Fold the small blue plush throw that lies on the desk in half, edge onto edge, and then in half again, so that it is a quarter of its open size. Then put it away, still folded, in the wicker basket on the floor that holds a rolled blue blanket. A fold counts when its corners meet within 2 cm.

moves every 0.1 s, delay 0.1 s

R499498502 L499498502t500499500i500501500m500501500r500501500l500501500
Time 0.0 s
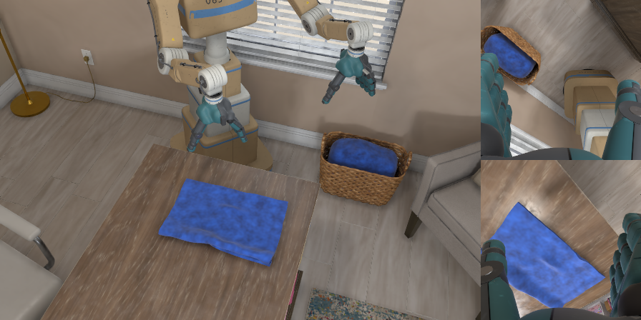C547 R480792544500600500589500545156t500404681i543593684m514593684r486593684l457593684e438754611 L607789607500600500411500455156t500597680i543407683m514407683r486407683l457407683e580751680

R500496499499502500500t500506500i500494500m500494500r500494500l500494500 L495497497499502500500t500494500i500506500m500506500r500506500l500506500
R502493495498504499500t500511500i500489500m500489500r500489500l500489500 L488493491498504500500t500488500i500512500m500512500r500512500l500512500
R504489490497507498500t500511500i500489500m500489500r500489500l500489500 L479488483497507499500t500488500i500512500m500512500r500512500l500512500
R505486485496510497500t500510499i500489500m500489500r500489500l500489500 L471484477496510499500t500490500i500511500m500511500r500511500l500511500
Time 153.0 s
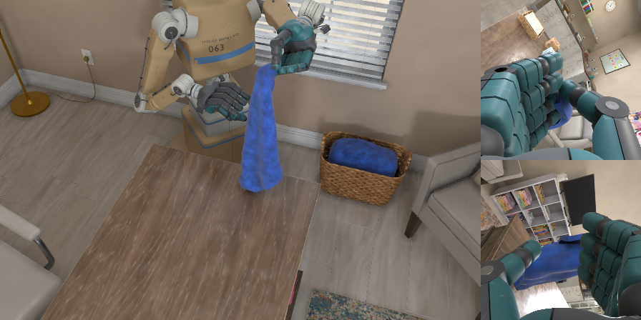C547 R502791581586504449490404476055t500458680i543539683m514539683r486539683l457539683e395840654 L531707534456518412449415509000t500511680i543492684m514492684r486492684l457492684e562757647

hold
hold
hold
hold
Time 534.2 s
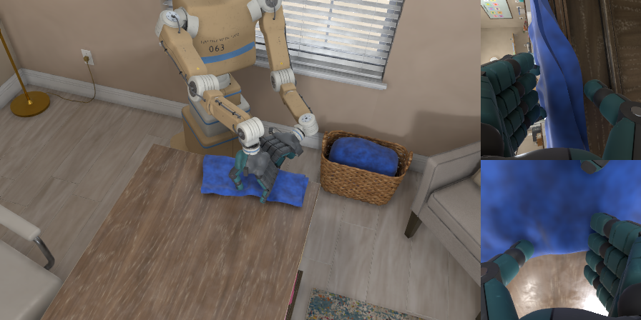C547 R515835521506599487595490470077t500447680i543549683m514549683r486549683l457549683e466777600 L526844558429524434518597516072t500550681i543452684m514452684r486452684l457452684e551830682

L499500502
L499499501
L499499500
L499498498
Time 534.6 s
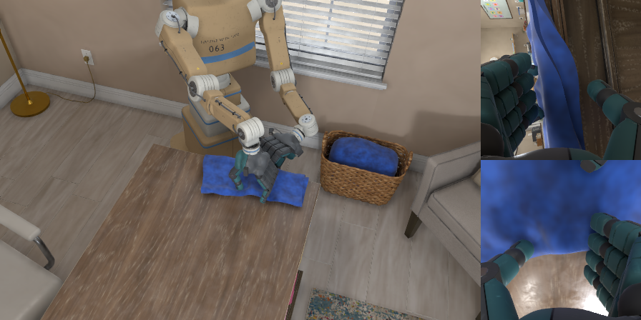C547 R515835521506599487595490469077t500447680i543549683m514549683r486549683l457549683e466777600 L526845558429524434518597516076t500552680i543451684m514451684r486451684l457451684e551829682

L498498497
L498498496
L498498496
L499498498
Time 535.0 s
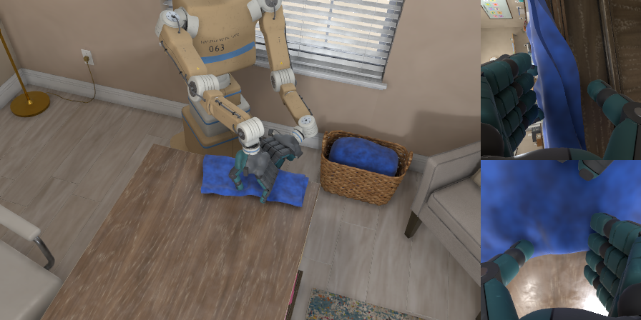C547 R515835521506599487595490469077t500447680i543549683m514549683r486549683l457549683e466777600 L525845555429524434518597516076t500553680i543451684m514451684r486451684l457451684e551828680

L499498500
hold
hold
Rt500499500
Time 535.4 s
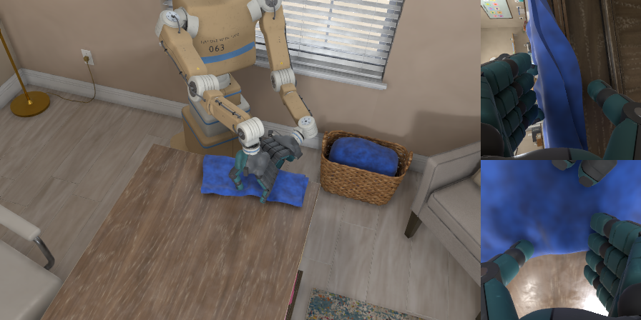C547 R515835521506599487595490469077t500447680i543549683m514549683r486549683l457549683e466777600 L525845555429524434518597516076t500553680i543451684m514451684r486451684l457451684e551828679

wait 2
L499498499
L498497497
L498495497
L499494498
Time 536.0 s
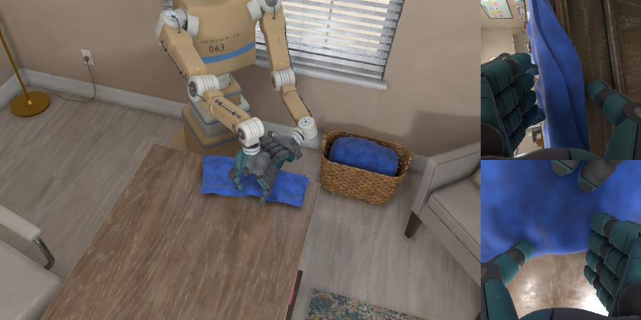C547 R515835521506599487595490469077t500447680i543549683m514549683r486549683l457549683e466777600 L524845553429524434518597516076t500553680i543451684m514451684r486451684l457451684e551827678

L499492500
L500492502
L500492504
L501491505
